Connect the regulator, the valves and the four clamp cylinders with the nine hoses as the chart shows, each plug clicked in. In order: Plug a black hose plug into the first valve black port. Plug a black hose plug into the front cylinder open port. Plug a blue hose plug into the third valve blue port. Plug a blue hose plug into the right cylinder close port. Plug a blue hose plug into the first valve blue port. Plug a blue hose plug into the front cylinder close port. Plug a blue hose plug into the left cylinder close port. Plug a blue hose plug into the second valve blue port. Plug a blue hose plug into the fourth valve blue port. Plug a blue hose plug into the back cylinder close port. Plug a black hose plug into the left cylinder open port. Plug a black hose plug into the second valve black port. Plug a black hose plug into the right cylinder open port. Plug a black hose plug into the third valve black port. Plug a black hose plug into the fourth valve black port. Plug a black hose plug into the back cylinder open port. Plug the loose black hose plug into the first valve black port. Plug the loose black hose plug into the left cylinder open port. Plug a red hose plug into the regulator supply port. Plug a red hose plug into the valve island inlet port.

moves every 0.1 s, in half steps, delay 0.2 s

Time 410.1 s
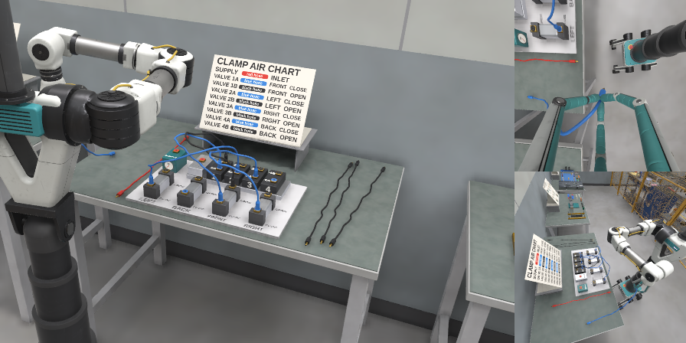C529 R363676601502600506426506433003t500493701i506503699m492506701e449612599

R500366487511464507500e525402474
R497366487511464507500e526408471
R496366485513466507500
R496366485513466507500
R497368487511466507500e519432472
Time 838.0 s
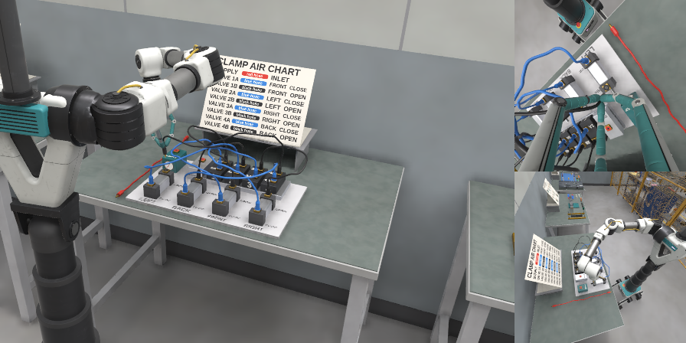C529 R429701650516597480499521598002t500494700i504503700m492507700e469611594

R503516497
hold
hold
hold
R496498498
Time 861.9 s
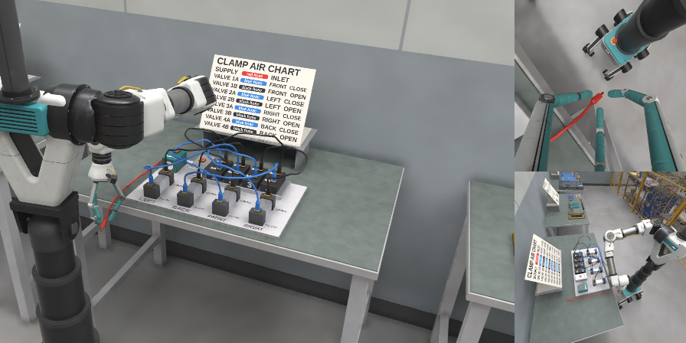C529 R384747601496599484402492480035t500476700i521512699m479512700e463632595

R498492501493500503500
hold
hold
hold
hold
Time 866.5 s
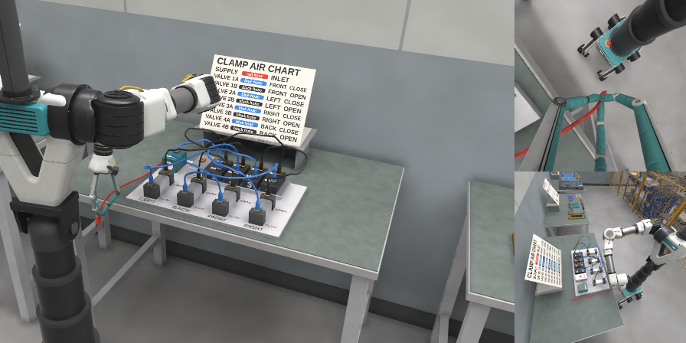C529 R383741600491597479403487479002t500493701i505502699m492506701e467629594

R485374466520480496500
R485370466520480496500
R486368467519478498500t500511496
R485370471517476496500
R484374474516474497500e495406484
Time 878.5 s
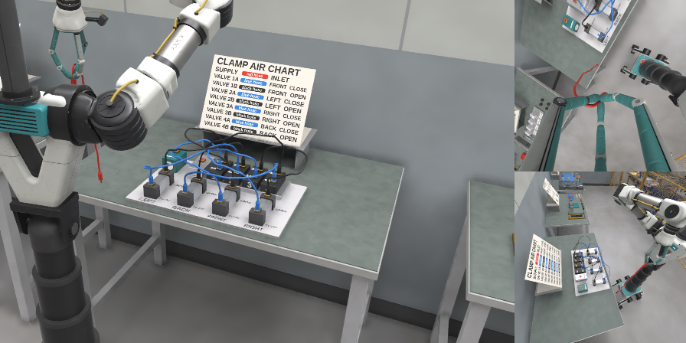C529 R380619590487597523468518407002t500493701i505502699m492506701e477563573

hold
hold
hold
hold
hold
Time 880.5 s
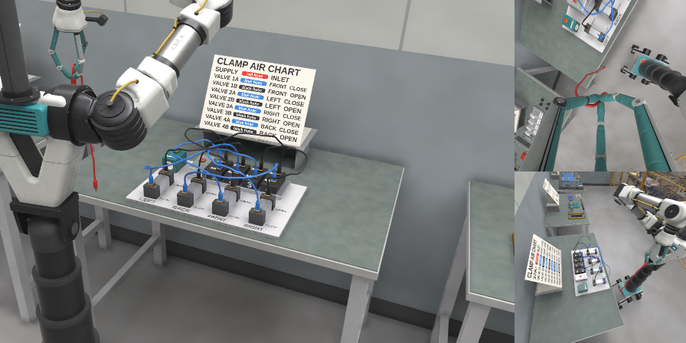C529 R380619590487597523468518407002t500493701i505502699m492507701e477563573

hold
hold
hold
R497502500500492497500
R498506501500484497500
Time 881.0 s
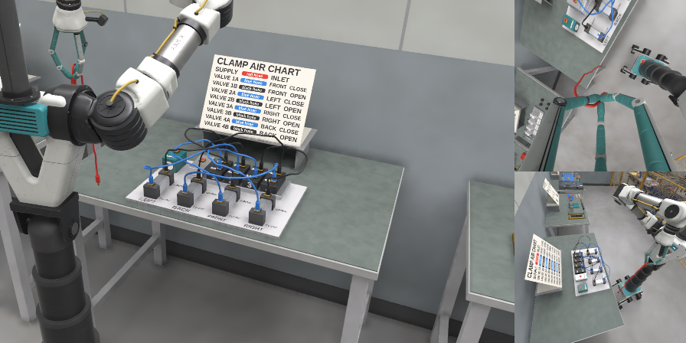C529 R380619590487597523468518407002t500493701i505502699m492507701e477563573

R501510504502472493500
R503512507504464492500
R506514508502458490500
R506516511502456490500
R504516512502456490500
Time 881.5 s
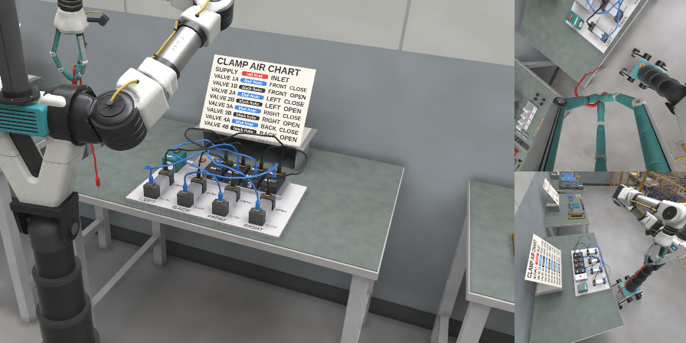C529 R381621591487597522480519404002t500493701i505502699m492507701e477566575

R504516512504456489500
R506516511504456489500
R506518511504454489500
R504518512504454489500
R504518512504456489500
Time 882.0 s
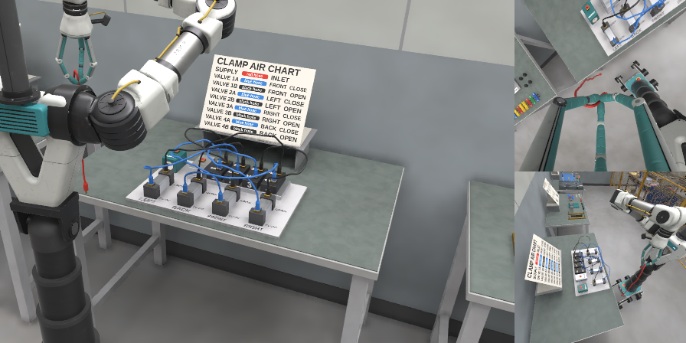C529 R383625593488597519512521403002t500493701i505502699m492507701e478571578

R504518512503456487500
R504518512501456489500
R504524512502456490500e509526508
R506528513502456490500e511528507
R507536515501456492500e512534508
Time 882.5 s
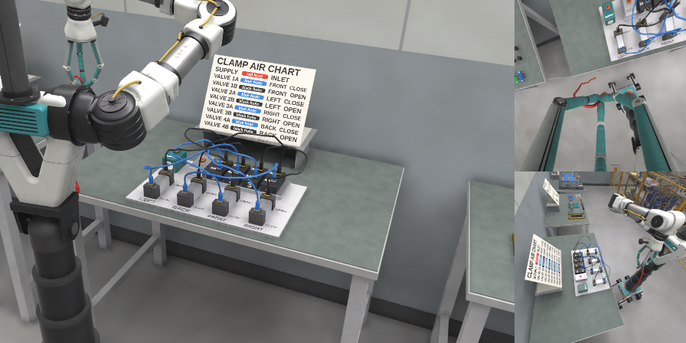C529 R385629596490598518544520413002t500493701i505502699m492506701e478577581

R508542517500454490500e513540510
R508552519498454491500
R508560519498454491500
R508562519498456491500
R509560518498456491500
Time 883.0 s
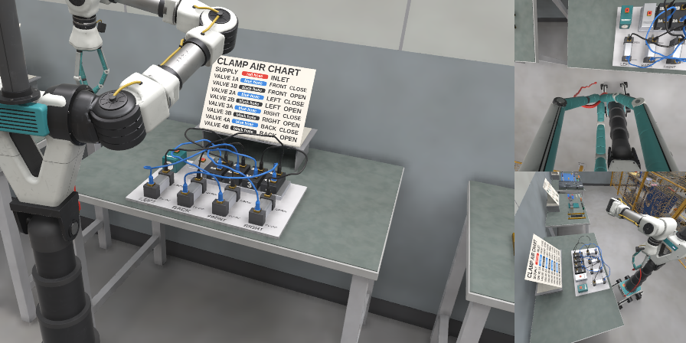C529 R387637600491599514571517431002t500493701i505502699m492506701e479583583

R509560518498456491500
R508560517498456491500
R508560517498456491500
R509560518498458491500
R512566524497462493500
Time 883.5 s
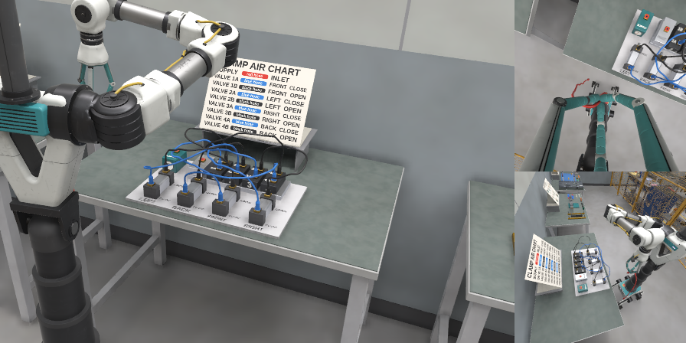C529 R389650604493599510590511457002t500493701i505502699m491506701e480593586

R515574529495466494500
R516580533492470496500
R518582535492472496500
R517582537490474498500
R517582537492476496500
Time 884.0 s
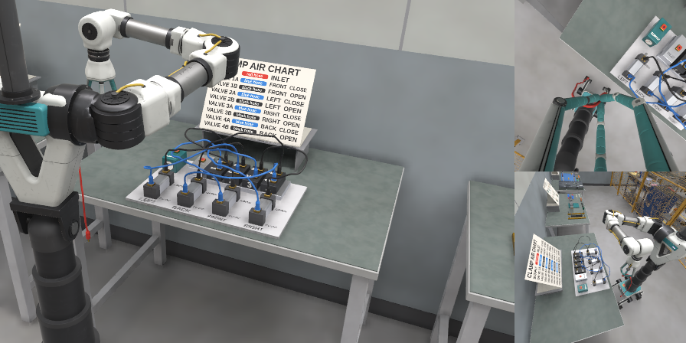C529 R393664609496600505598505482002t500493701i505502699m491506701e481603587

R514574530492480496500
R510560522495486497500
R504536512496492498500
R500518503499496498500
hold
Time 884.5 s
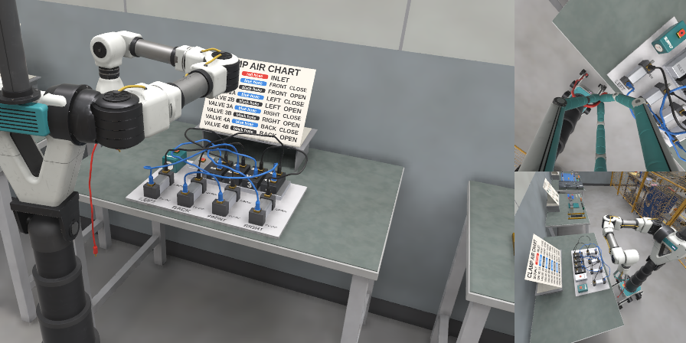C529 R397680616498600498600502498002t500493701i505502699m491506701e481613588

hold
hold
hold
hold
hold
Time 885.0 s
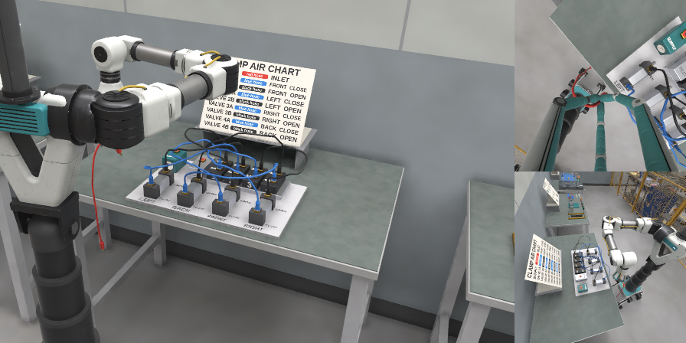C529 R397683616499600497600501500002t500493701i505502699m491506701e481614588

R496496498
hold
hold
hold
hold
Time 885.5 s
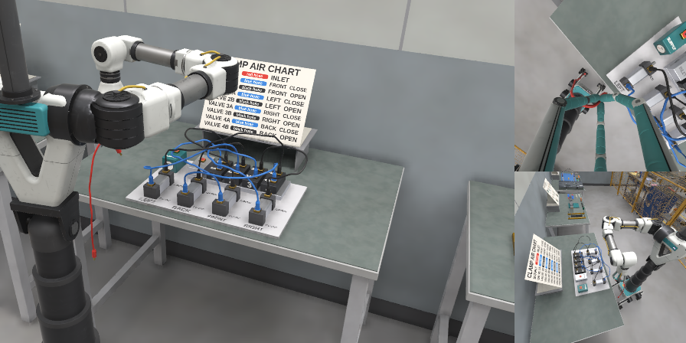C529 R397683616499600497600501500002t500493701i505502699m491506701e481614589

hold
hold
hold
hold
hold
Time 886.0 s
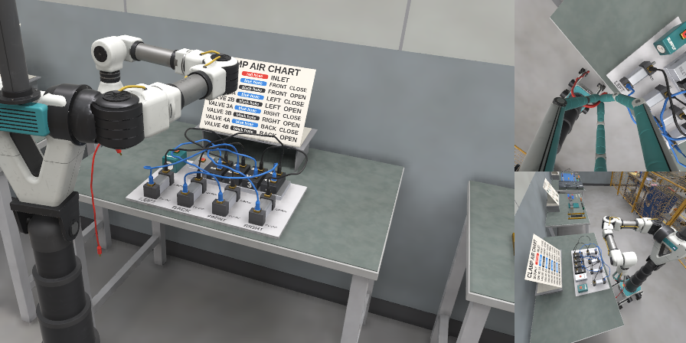C529 R397683616499600497600501500002t500493701i505502699m491506701e481614589

hold
hold
hold
hold
hold
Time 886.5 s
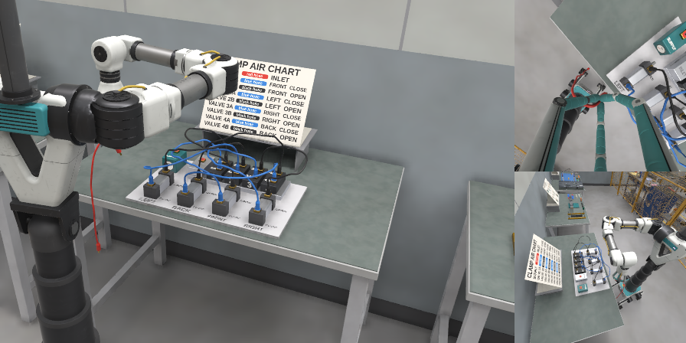C529 R397683616499600497600501500002t500493701i505502699m491506701e481614589

hold
hold
hold
hold
hold
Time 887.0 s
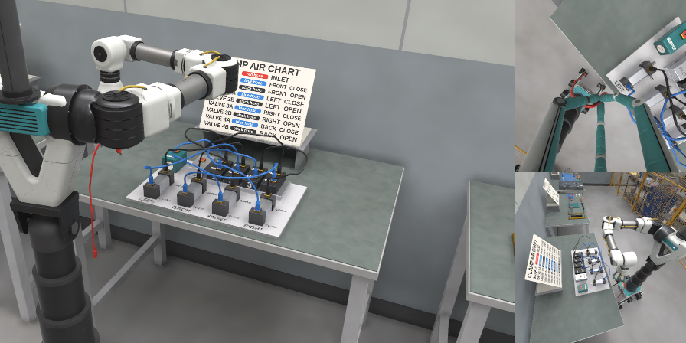C529 R397683616499600497600501500002t500493701i505502699m491506701e481614589

hold
hold
hold
hold
hold
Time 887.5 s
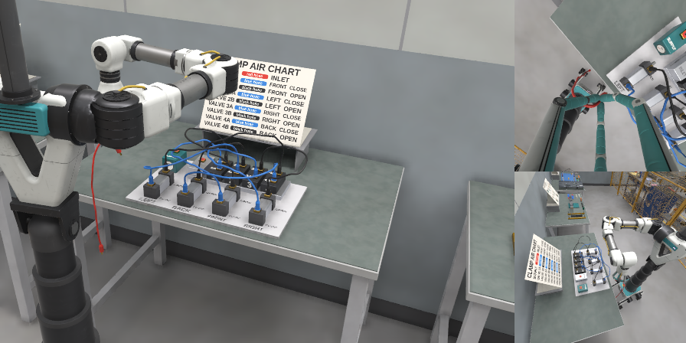C529 R397683616499600497600501500002t500493701i505502699m491506701e481614589

hold
hold
hold
hold
hold
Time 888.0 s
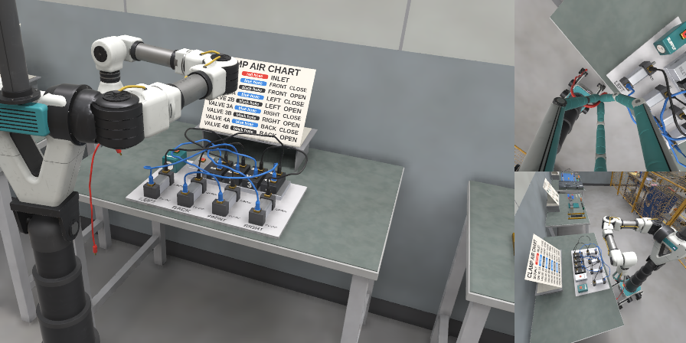C529 R397683616499600497600501500002t500493701i505502699m491506701e481614589

hold
hold
hold
hold
hold
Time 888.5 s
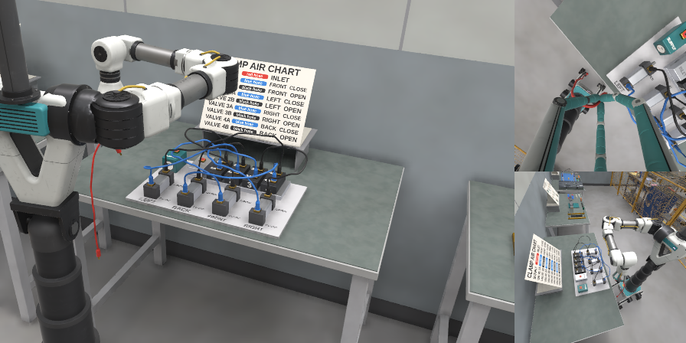C529 R397683616499600497600501500002t500493701i505502699m491506701e481614589

hold
hold
hold
hold
hold
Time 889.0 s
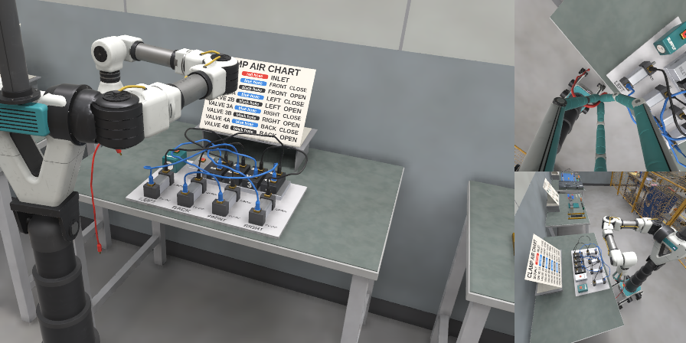C529 R397683616499600497600501500002t500493701i505502699m491506701e481614589

hold
hold
B508500500
B523500500
B539500501
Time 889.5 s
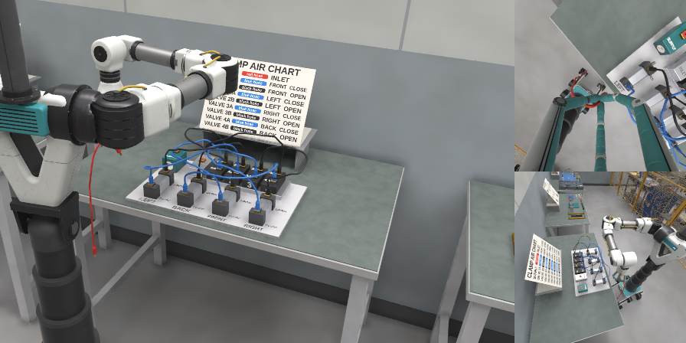C529 R397683616499600497600501500002t500493701i505502699m491506701e481614589

B549500501
B552500501
B548500501
B536500501
B519500500
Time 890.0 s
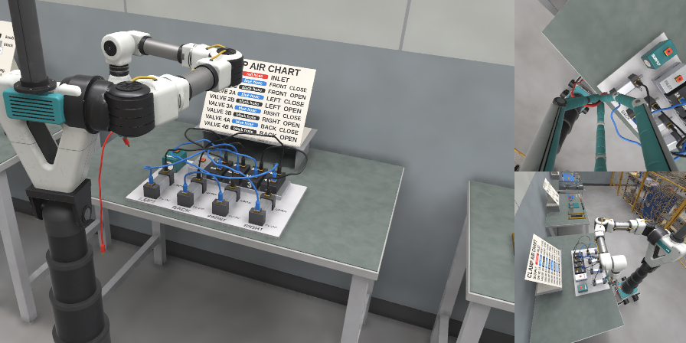C529 R400683633499600497600501500002t500493701i505502699m491506701e484614607

hold
hold
hold
hold
hold
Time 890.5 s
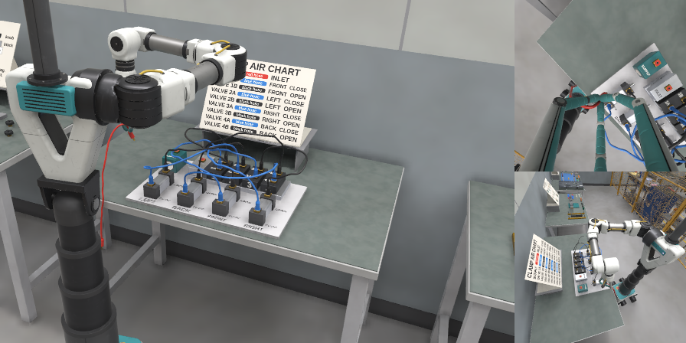C529 R402683644499600497600501500002t500493701i505502699m491506701e486614617

hold
hold
hold
hold
hold
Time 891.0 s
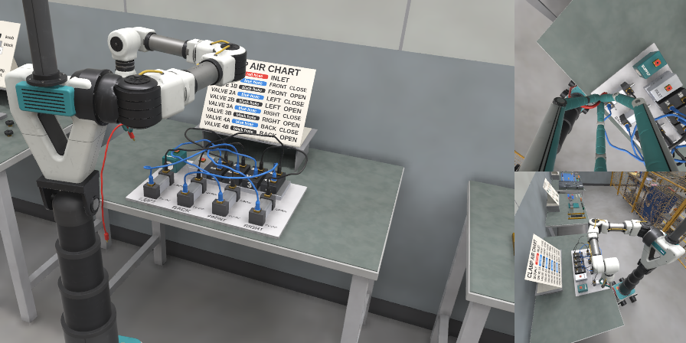C529 R402683644499600497600501500002t500493701i505502699m491506701e486614617

hold
hold
hold
hold
hold
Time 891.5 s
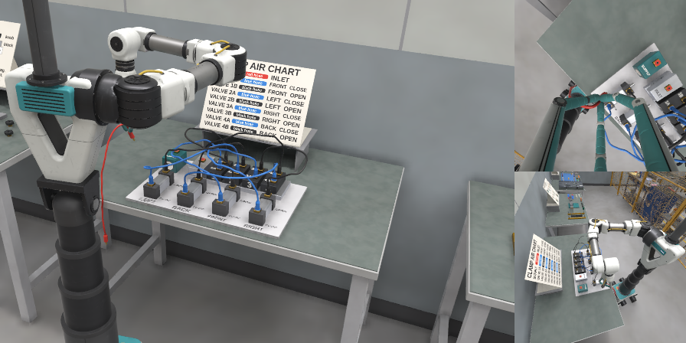C529 R402683644499600497600501500002t500493701i505502699m491506701e486614617

hold
hold
hold
hold
hold
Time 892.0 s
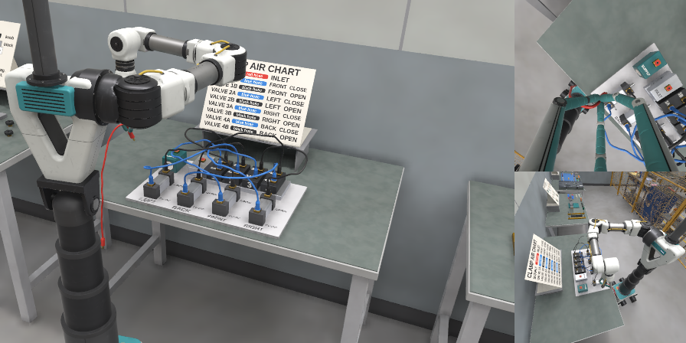C529 R402683644499600497600501500002t500493701i505502699m491506701e486614617

R508504507498496501500
R519512518497490505500
R539522535492482509500
R553530550492478512500
R561534556490474513500
